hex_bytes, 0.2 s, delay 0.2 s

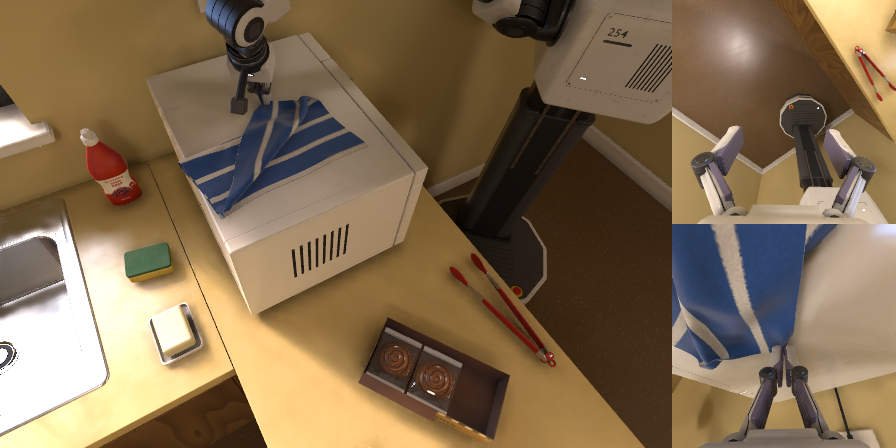R -125 546 659, 4 94 34, -99 0 11, 2. L 767 444 275, 0 100 0, -96 0 27, 96. Camera 844, 3 84 55, 100 -4 0

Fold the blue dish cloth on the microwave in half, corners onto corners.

81675165D7B07BB942F66800800800800800800000
